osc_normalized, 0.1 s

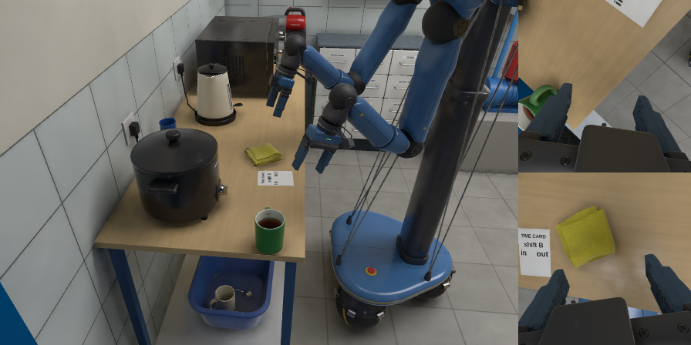R 532 50 786, 29 17 -94, 30 -95 -8, 94. L 409 364 752, 34 14 -93, -83 -42 -37, 76. Camera 464 1298 1379, 8 -81 -57, -100 -10 0

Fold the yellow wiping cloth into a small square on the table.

[-0.007, -0.006, 0.006, 0.008, -0.003, 0.000, -1.00, 0.000, 0.000, 0.000, 0.000, 0.000, 0.000, -1.00]
